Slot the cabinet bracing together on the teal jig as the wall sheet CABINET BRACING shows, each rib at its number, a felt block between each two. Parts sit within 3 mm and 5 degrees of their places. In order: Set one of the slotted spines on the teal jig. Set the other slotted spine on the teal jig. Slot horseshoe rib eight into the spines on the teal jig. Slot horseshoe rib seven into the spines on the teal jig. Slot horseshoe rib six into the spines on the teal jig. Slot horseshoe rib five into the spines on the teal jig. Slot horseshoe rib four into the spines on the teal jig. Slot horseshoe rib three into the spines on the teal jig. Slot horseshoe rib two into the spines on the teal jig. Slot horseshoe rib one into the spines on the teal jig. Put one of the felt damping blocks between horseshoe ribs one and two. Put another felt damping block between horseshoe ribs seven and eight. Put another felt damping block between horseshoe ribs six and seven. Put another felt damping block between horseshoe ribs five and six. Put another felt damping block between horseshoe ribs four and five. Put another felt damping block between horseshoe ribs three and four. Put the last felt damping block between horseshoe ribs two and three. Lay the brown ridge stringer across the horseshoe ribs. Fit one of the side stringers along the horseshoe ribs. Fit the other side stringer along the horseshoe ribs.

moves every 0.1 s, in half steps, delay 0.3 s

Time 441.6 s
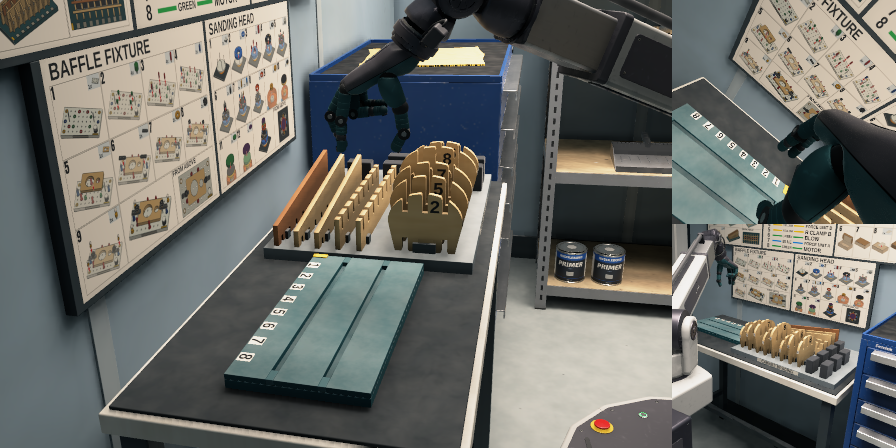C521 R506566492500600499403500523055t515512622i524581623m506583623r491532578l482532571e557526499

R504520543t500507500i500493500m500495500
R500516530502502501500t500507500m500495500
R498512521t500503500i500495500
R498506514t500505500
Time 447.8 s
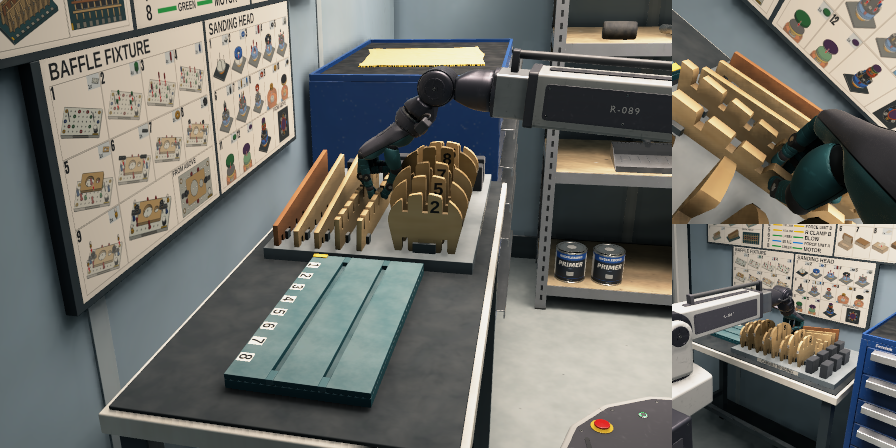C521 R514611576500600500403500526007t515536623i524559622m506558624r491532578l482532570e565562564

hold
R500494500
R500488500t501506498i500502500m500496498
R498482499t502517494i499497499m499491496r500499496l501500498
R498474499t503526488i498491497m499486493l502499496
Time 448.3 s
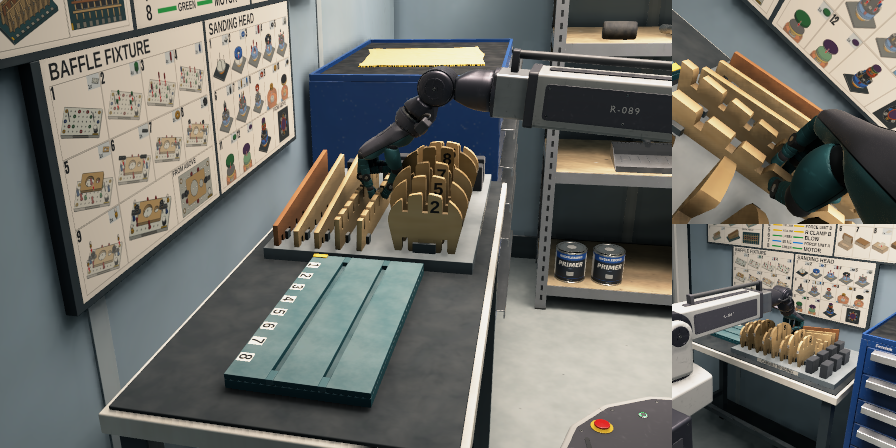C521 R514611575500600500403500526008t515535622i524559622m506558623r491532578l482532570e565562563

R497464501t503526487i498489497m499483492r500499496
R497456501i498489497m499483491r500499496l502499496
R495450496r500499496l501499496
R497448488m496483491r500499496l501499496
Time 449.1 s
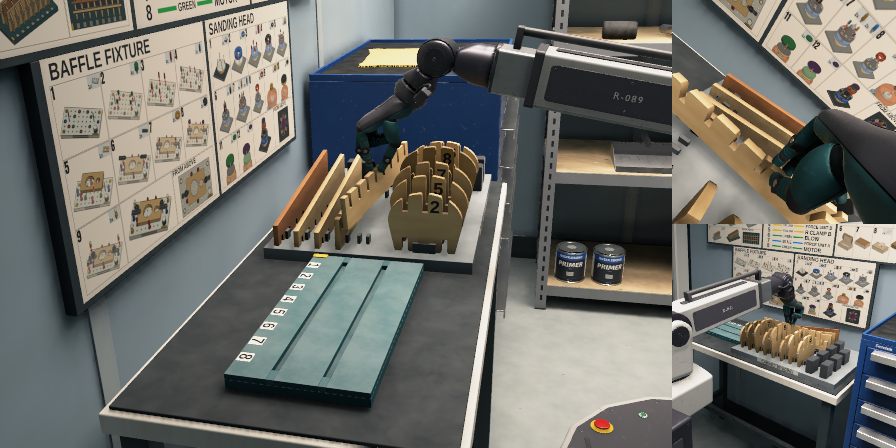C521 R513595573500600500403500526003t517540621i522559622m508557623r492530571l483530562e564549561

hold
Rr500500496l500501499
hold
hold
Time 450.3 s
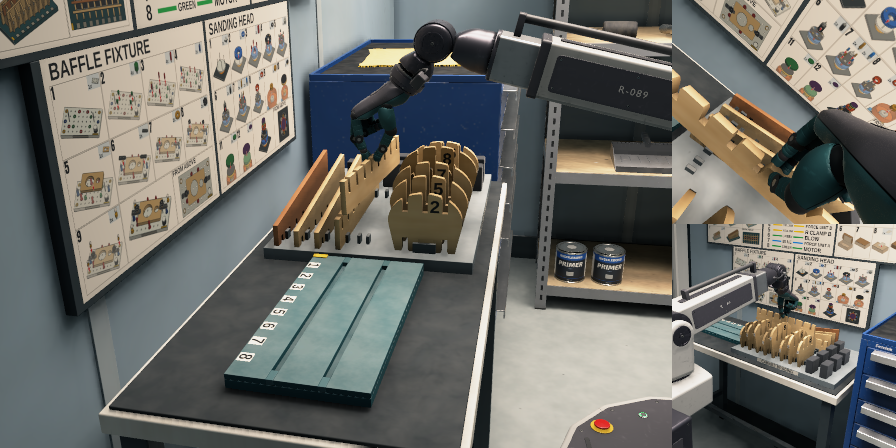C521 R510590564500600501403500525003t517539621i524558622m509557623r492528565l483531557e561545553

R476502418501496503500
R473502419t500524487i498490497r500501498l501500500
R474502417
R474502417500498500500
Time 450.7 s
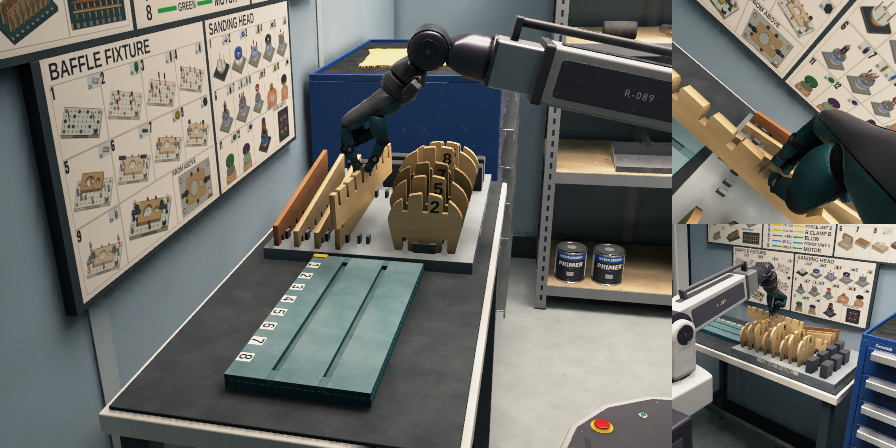C521 R505590547500600501403500524003t517539621i524558622m509557623r492528565l483531557e557546539

R472502417500496500500
R472502417499496502500
R471502414
R472502412499498502500
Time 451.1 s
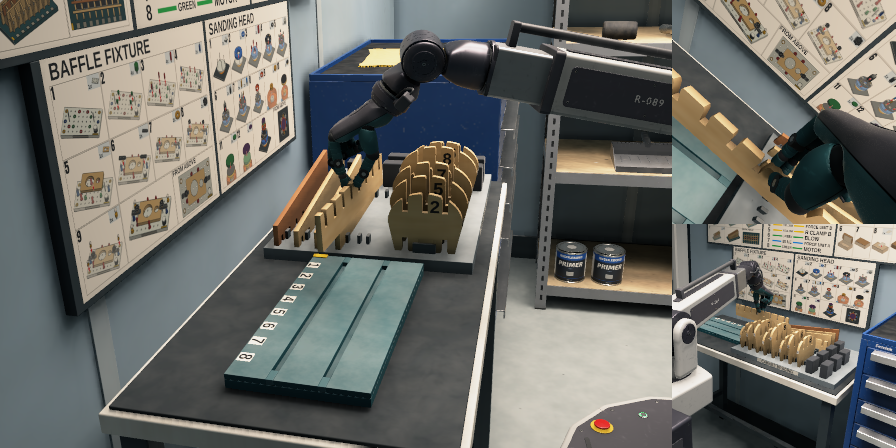C521 R499591528500600502402499522003t517539621i524559622m509557623r492529564l483531557e551546524

R474504413499496502500
R476508414t500524488m496483491
R478516423500498500500
R480524435500498500500
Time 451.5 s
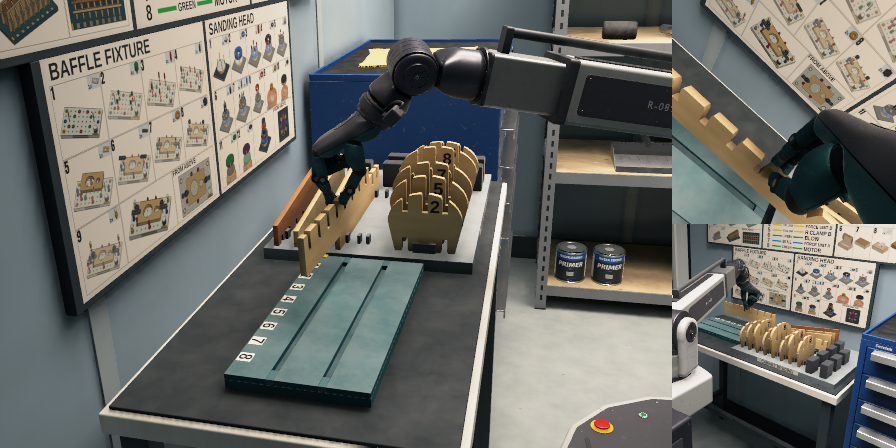C521 R493592508498600503402498520003t517539621i524559622m509557623r492529564l483531557e546547508

R482530449i498488496m502487493
R484534461
R486532470
R491530475t500523488
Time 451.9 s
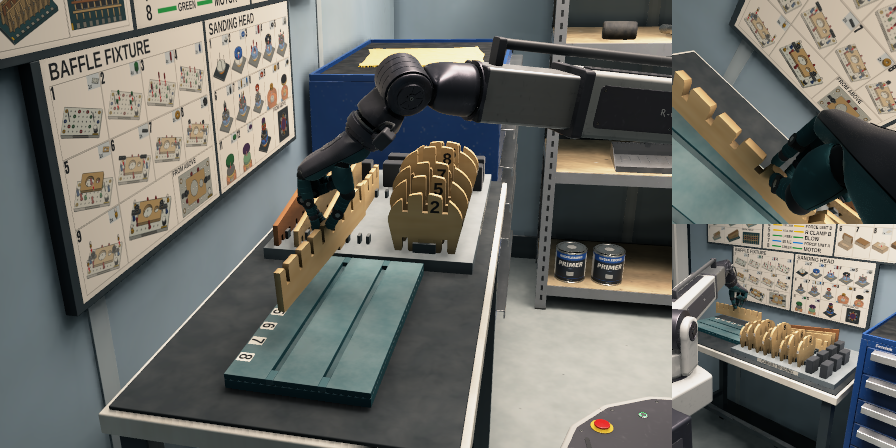C521 R489596492498600503402498518003t516539621i523559622m501555622r492529564l483531557e541551495

R493524480
R495518487
R498514490
R498510495
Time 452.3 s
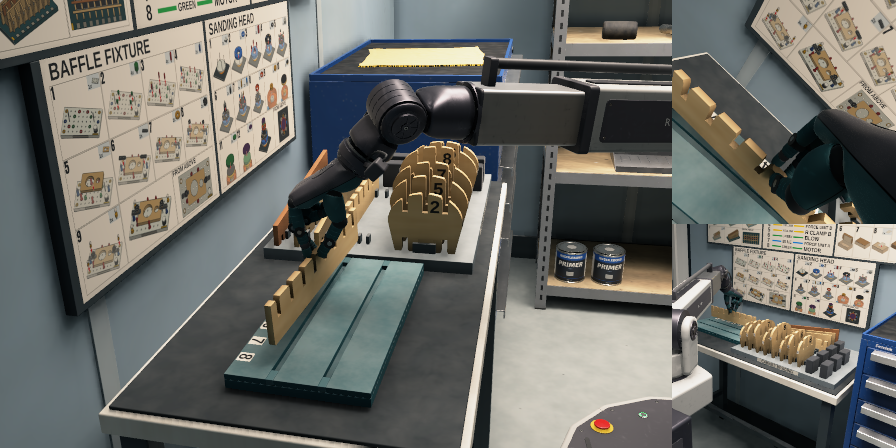C521 R486603485498600503402498518003t516539621i523559622m502556623r492529564l483531557e539557490

R499506497t499523488m503487493
hold
R499498502
hold
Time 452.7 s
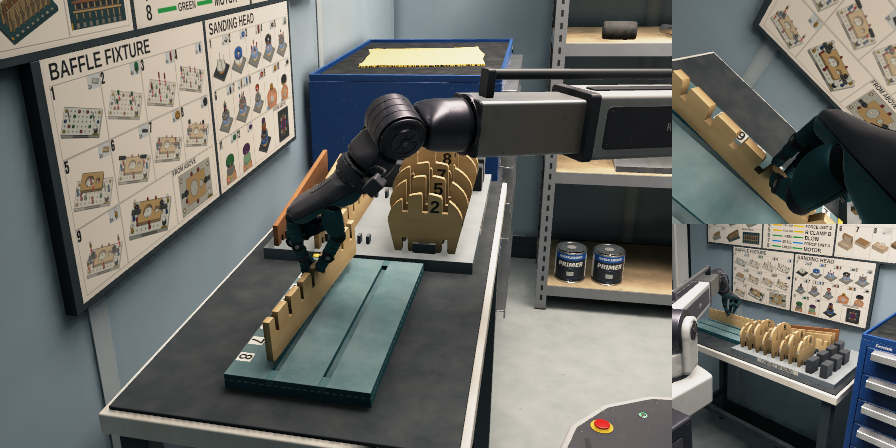C521 R486606483498600503402498518003t516539621i523559622m502556623r492529564l483531557e538559488

Rt498523489m498484492
hold
R499500502
R497502501502502501500
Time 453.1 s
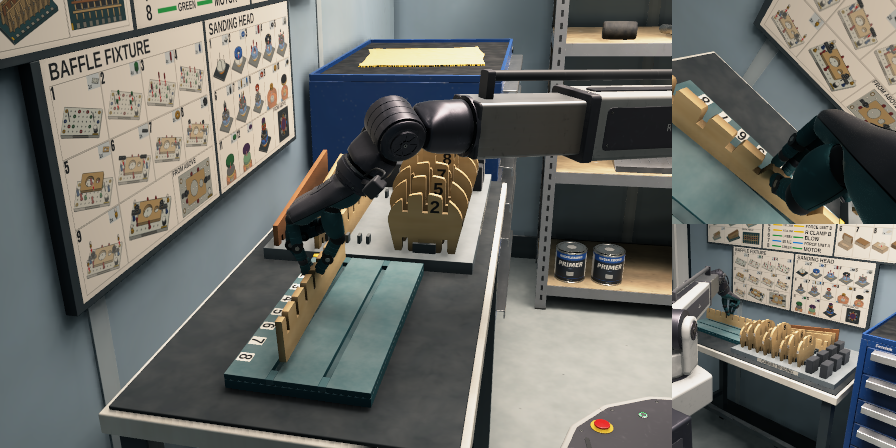C521 R486607483498600503402498518003t515539621i523558622m506557623r492529564l483531557e538559488

R497504501
R498506504500502500500
R498506504500504500500
R497506501500504500500
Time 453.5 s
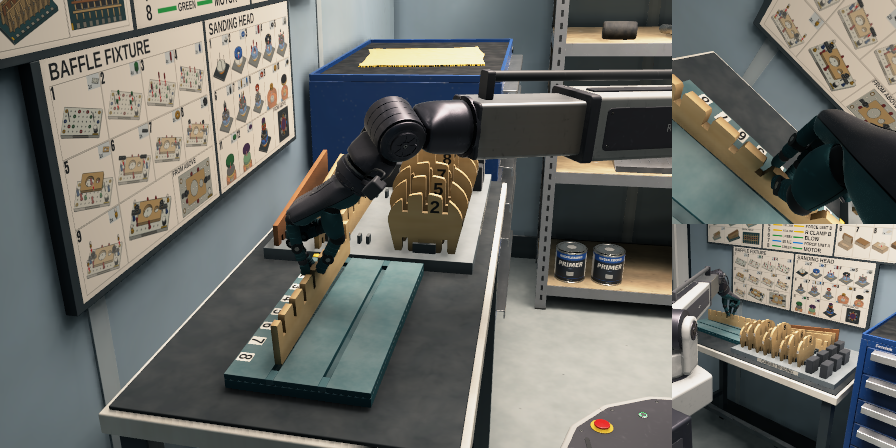C521 R485607483498600504402497519003t513539621i523558622m500556623r492529564l483531557e538560487

R496506500
R496504500500502500500
R497502501
Rt501524488i499488496m504484491
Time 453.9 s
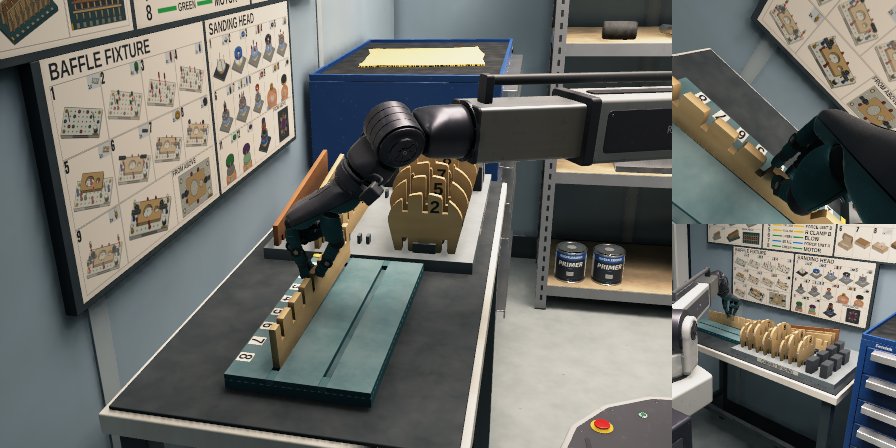C521 R485608483498600504402497521003t512539621i523558622m501556623r492529564l483531557e538561487

hold
Rm501485492
Rm496488494
Rt501524488i497489496m498486493
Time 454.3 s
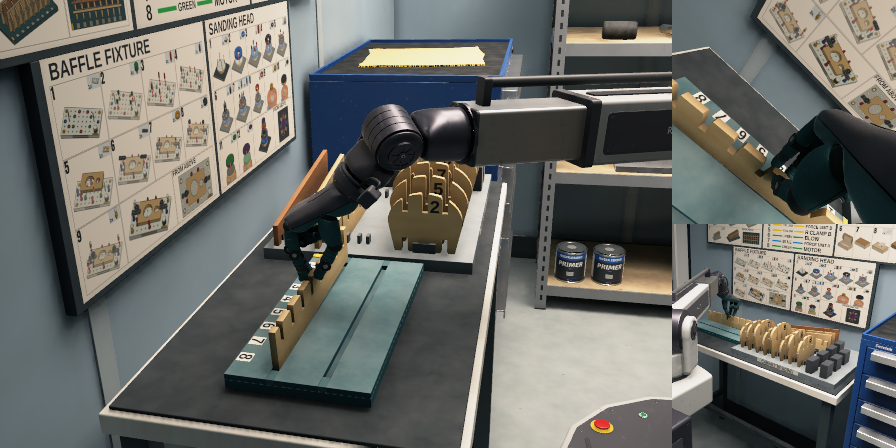C521 R485609483498600504402497522003t513539621i524558622m507556623r492529564l483531557e537561487

R500498500m502484491
R501500498t504524488m501485492
R499502497500502500500
R497502501t503524488m498487493
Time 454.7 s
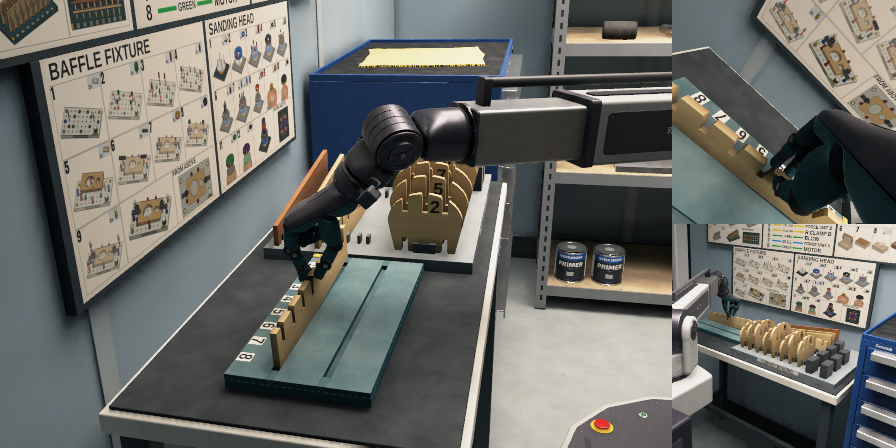C521 R485609483498600504402497522004t511539621i523558622m504557623r492529564l483531557e537561486

R498504504498500499500i498488496m501485492
R500506504
R503504503497500501500t504524488m498486493
R501504503497500501500
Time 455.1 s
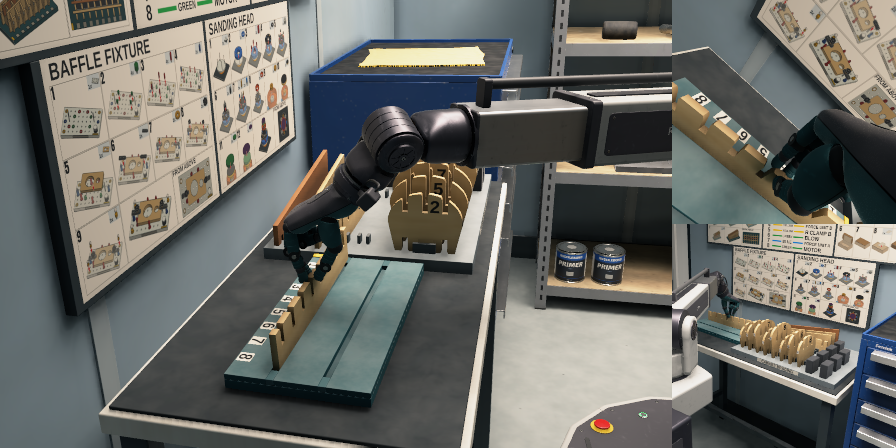C521 R484610482498600504403497523004t511539621i523558622m506557623r492529564l483531557e537562486

R498504504497500501500
R498504504
hold
hold
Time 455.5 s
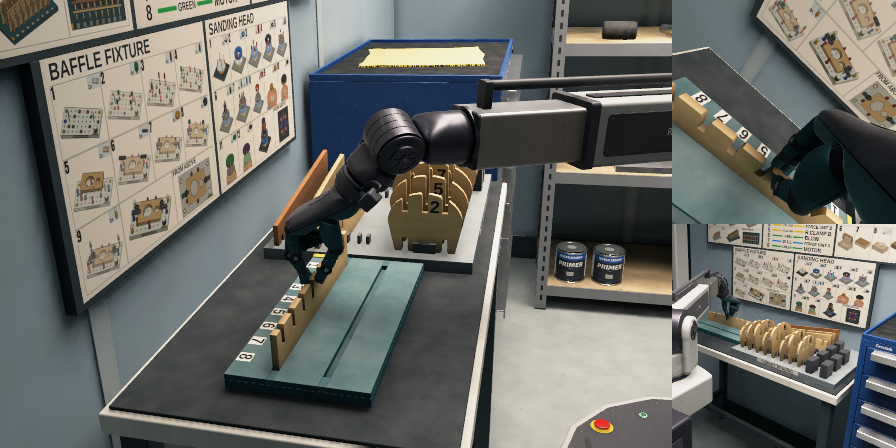C521 R485610482497600502403497523003t513539621i522557622m508557623r492529564l483531557e538562487

R499506502498500499500t504524488
R499508502
R500508500498500499500
R500506500497500501500
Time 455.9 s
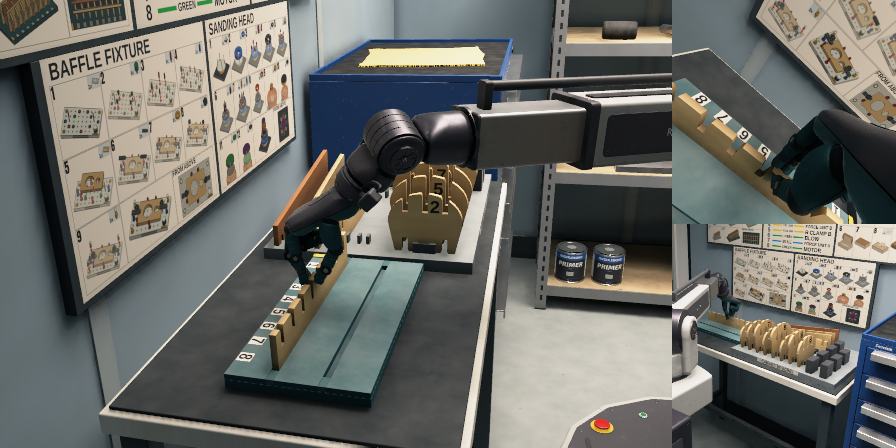C521 R485611482497600501403497523004t513539621i522557622m509557623r492529564l483531557e538563487

hold
Rt505524488m497485492
hold
hold
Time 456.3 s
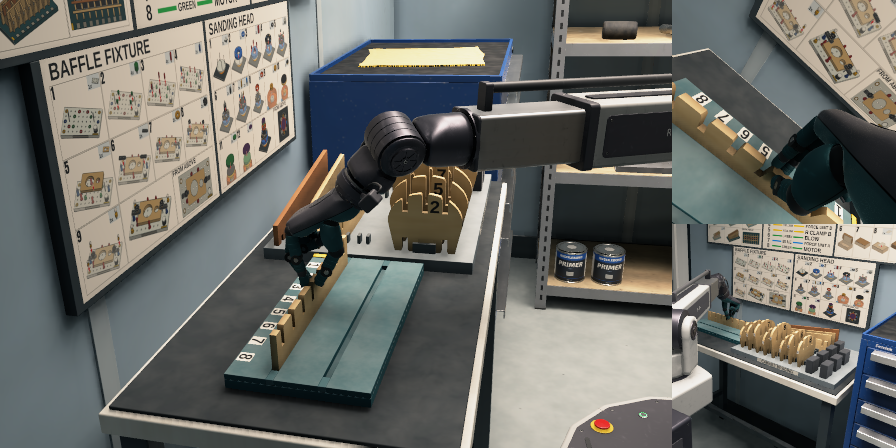C521 R485611482496600500403497523003t513538621i522557622m510556623r492529564l483531557e538563488

R498506499t504519491i499492497m496488494
Rt501507497i500497499m498496498r500500499
Rt500499500i500501500m501500500r500500501
Rm501501500r499500500
Ri500501500m501501500r500500499
Rt501500500i500501500m500501500r500500499
Rt500498500i500503500m501503500
Rt501494500i500506501m500506500r500500503l500500502
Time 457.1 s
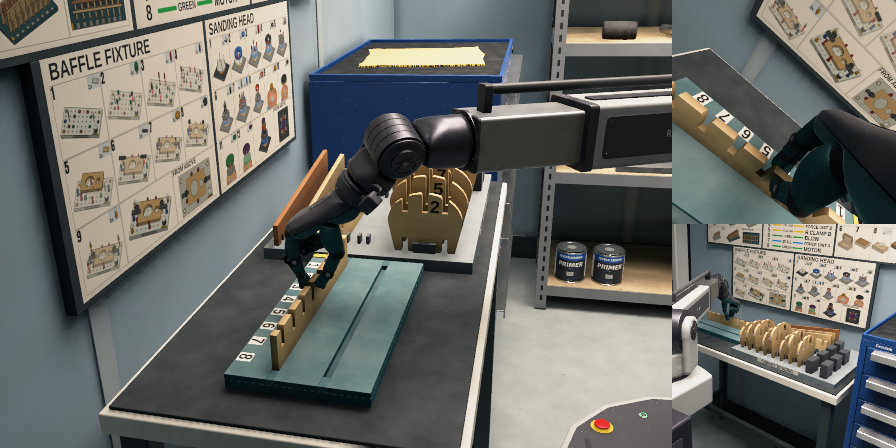C521 R485612482497600500403497523007t513536622i523559622m510558623r492529565l483531557e538564487

Ri500506501m499506500r499501507l499500508
Ri501505501m498504500r499501505l499500506
Rt501499500i501502500m498501500r499500503l499502507
Rm498500500r500501503l500501506
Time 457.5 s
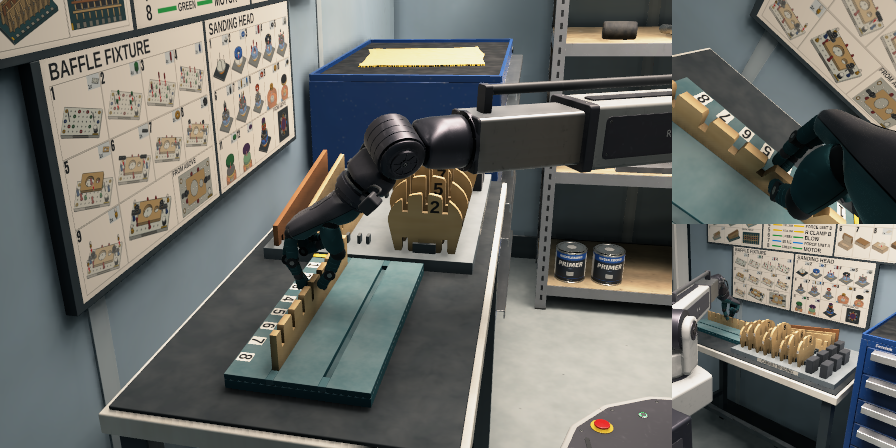C521 R485612482497600500403497523018t514531622i523564622m510563623r492529568l483530560e538564487

Ri500499500m498500500r500501503l500501506
Rr500501503
Rr499501503
R499498502i500499500l501501502
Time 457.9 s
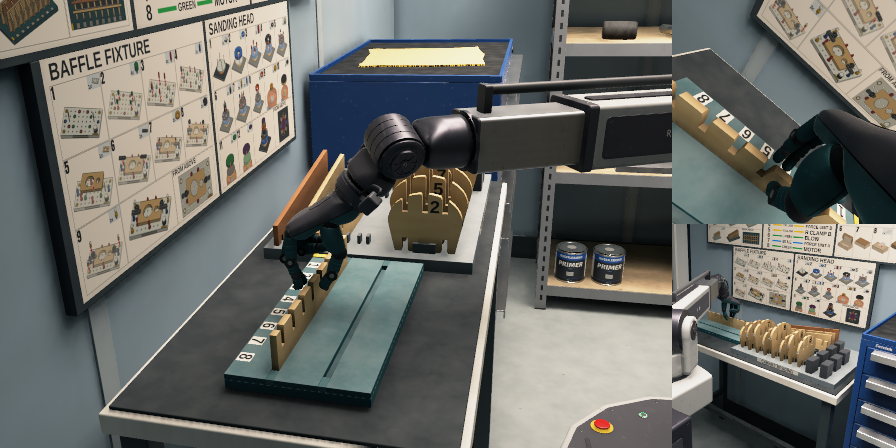C521 R485612482497600500403497523020t515530622i524566623m507565623r492530574l482531567e538564487

R499488502r500500502
R502476501
R499462502
R499454508
R504458528
